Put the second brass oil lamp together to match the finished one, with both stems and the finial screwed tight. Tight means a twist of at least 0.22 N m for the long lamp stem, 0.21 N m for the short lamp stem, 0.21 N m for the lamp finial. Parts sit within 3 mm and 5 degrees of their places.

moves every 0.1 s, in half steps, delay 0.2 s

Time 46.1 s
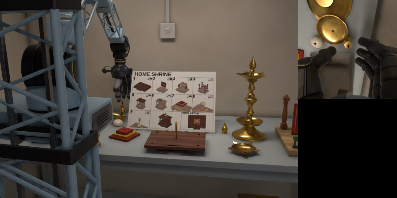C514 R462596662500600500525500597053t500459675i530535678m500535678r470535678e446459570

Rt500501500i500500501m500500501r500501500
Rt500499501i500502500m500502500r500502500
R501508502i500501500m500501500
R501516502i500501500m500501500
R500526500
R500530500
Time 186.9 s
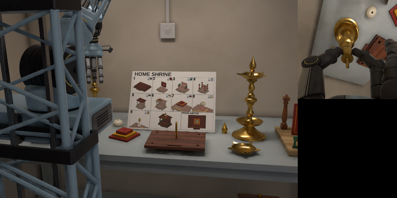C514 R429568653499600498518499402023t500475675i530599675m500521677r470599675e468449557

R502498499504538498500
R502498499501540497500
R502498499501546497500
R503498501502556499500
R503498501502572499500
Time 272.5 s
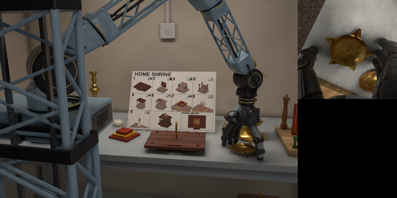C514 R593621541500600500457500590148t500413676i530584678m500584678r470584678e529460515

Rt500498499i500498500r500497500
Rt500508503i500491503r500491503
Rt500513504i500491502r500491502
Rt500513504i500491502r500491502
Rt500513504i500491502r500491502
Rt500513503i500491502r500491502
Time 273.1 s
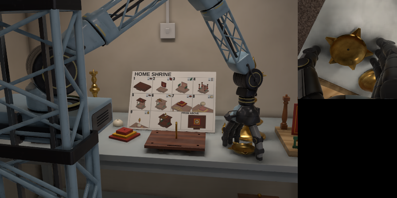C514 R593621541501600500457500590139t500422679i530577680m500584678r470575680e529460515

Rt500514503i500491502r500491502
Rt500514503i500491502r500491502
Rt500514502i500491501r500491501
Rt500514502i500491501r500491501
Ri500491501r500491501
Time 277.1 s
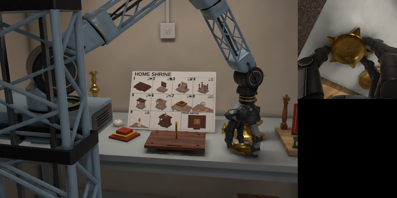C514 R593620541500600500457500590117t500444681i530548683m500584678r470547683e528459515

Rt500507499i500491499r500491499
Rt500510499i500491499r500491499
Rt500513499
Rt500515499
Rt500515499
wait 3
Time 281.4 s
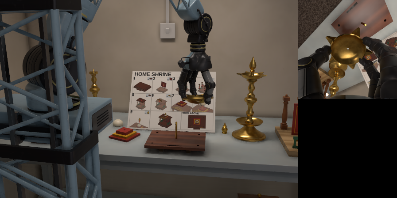C514 R544569558501600500439500579115t500446679i530545682m500584678r470544683e480418505

R411472537500490500500
R411472537501490502500
R415472540501490502500
R416472543499490503500
R416468543498490501500
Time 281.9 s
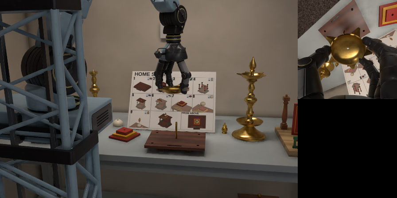C514 R521562567501600500432500573115t500446679i530545682m500584678r470544683e467413502

R416464543500488500500
R417464545501488502500
R420466546501488502500
R421470548501488502500
R420470546501486502500
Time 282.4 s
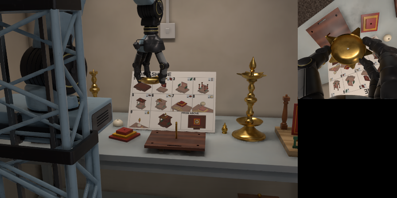C514 R500553578501600500425500566115t500446679i530545682m500584678r470544683e457410500

R421472552501486502500
R424472557501486502500
R423476565501486502500
R424478566501488502500
R422480567501486502500
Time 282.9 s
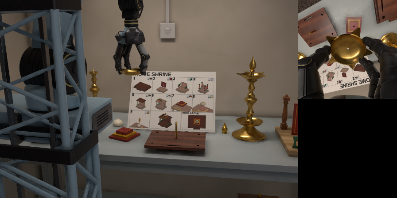C514 R479546592500600501417500556115t500446679i530545682m500584678r470544683e452410502

R425478568501486502500
R428478569501486502500
R431480572501486502500
R434486572501486502500
R433490571501484502500
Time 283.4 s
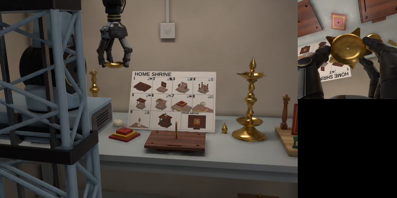C514 R460541610499600501411499546115t500446679i530545682m500584678r470544683e450413512

R436492572501484502500
R437496575501484502500
R441502578502486499500
R447508577502486499500e484536565
R452512577501486502500
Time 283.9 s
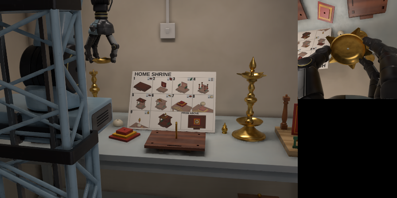C514 R443539629498600500406498533115t500446679i530545682m500584678r470544683e449420527

R455516575501486502500
R460526570502486499500
R463534560502486499500
R475536540503490501500
R491532522
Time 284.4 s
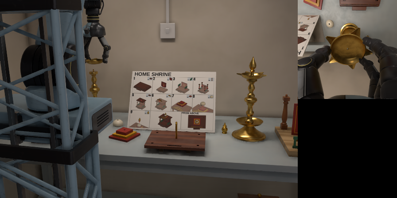C514 R431544648499600500402499521115t500446679i530545682m500584678r470544683e446431544

R501518506503498501500
R501504502
hold
hold
hold
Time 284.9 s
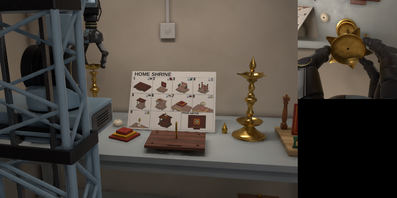C514 R429550652498600500401498517115t500446679i530545682m500584678r470544683e446434548

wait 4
R505500502
R506502503
R506502503
R502500504
hold
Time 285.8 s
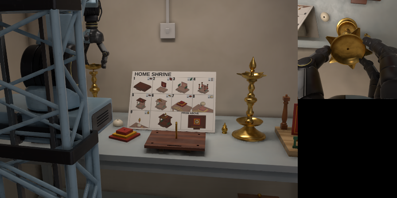C514 R430550653498600500401498517115t500446679i530545682m500584678r470544683e446435548

hold
hold
hold
R500500500
hold
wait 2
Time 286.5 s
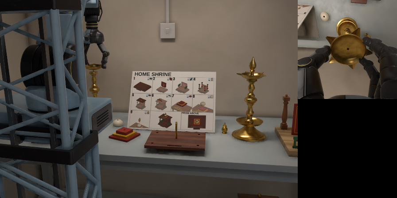C514 R430551653498600501401498517115t500446679i530545682m500584678r470544683e446435548

R499498498
R498498496
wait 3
R502500499
R502502499
R503504501
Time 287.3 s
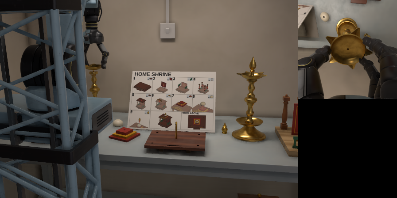C514 R429551653498600501401498517115t500446679i530545682m500584678r470544683e446435548

R503506501
R503506501
R501504502
R501502502
hold
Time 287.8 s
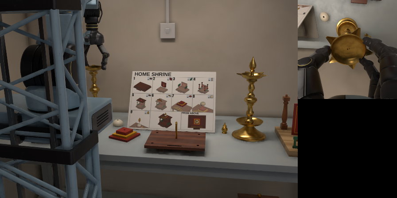C514 R429552653498600500401498517114t500447679i530545682m500584678r470544683e446435549

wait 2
R500502500
R498504501
R498506501
R500506500
R500504500
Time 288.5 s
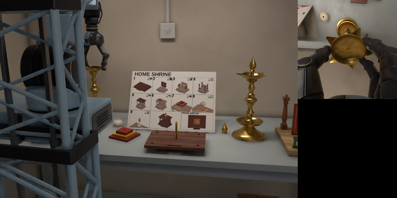C514 R429553653498600500401498517114t500447679i530545682m500584678r470544683e446436549

R500504500
hold
R500504500
hold
hold
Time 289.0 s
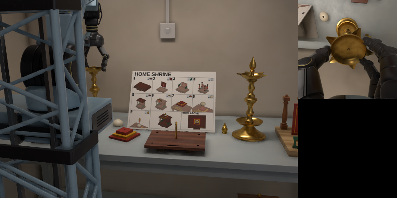C514 R429554653499600501401498517114t500447679i530545682m500584678r470544683e446436549

R498504501t500509499i500494499r500494499
Rt500502501i500503501m500501500r500503501
Rt500487502i500533499m500503500r500532499
Rt500470500i500564486m500505500r500564486
Rt500466497i500563480m500505500r500564480
Rt500472495
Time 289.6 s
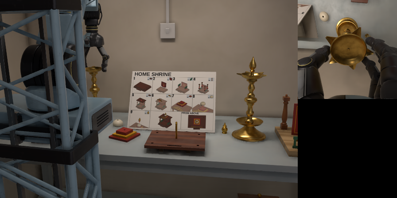C514 R429555653498600501401498517129t500436681i530578681m500588678r470576682e446436550

Rt500486496i500516490r500516490
Rt500493498i500512490r500511491
Rt500495498r500509492
R500498500t500499499m500498500
R502486499t500504499i500503498m500494500
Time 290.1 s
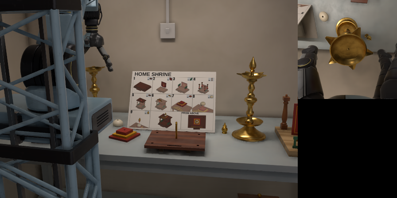C514 R429555653498600501401498517152t500409677i530622659m500591678r470622660e446436550

R501474497t500508499m500491500
R499472498t500510500m500490500
R495474503t500510500m500490500
R478466509499500498500t500509500m500490500
R455454514t500507500m500490500
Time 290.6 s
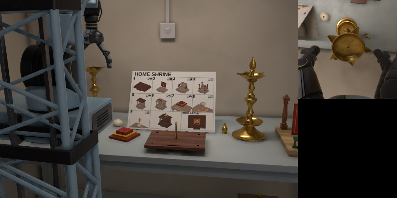C514 R429549653498600501401498517135t500420676i530625657m500577678r470624657e446435548

R430468521499498498500t500506500m500490500
R414492526t500506500m500489500
R408506532t500507499m500489500
R408502532t500508499m500489500
R410502531t500508500m500489500
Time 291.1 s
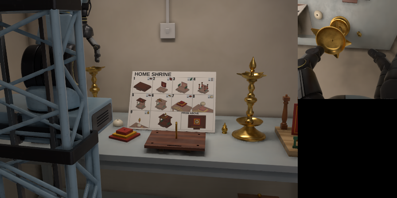C514 R411544659500600500401500516108t500430676i530625657m500561678r470624657e437438552

R408504532t500508500m500489500
R410508531t500509500m500489500
R415516531502498499500t500509500m500488500
R434540525t500509500m500495500
R453568522t500509500m500495500
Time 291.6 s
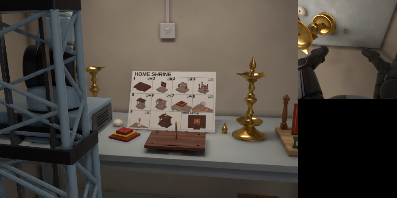C514 R388545667500600500401500516080t500441676i530625657m500544678r470625657e425449561

R472584515t500509500
R480588510t500510500
R489590506t500501500m500498500
R497592504t500503499i500498501m500492498r500498502
R517592498t500501500i500499500m500500499r500501500
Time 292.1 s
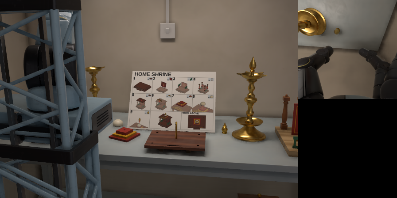C514 R380566671500600500401500515063t500453676i530625657m500540678r470625657e420460569

R533588494t500505500i500501499m500502500
R548586489t500501500m500503501
R553586486t500505499i500498502m500493499r500498502
R549588481500500500500t500501500i500500501m500501500r500501499
R543586482t500502500m500499500r500501499
